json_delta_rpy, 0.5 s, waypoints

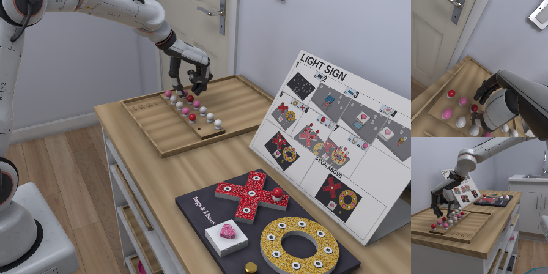R 715 212 68, -1 0 -100, 99 -17 -1, 31, tips 21 40 177, 33 92 178, 9 92 177, -14 58 93, -30 55 85. Base. Camera 51 -742 639, 51 67 -54, 79 -61 0

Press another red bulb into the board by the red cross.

{"arm": {"position": {"x": -0.1, "y": -2.2, "z": -0.5}, "rotation": {"roll": 0.1, "pitch": 0.0, "yaw": 0.0}, "thumb": {"thumb_x": 0.1, "thumb_y": 0.1, "thumb_z": 0.0}, "middle": {"middle_x": 0.0, "middle_y": 0.1, "middle_z": 0.0}, "ring": {"ring_x": 0.0, "ring_y": 0.0, "ring_z": 0.2}, "little": {"little_x": 0.3, "little_y": 0.0, "little_z": 0.0}}, "base": {"forward": 0.7, "left": 0.2, "turn_left": 0.0}}
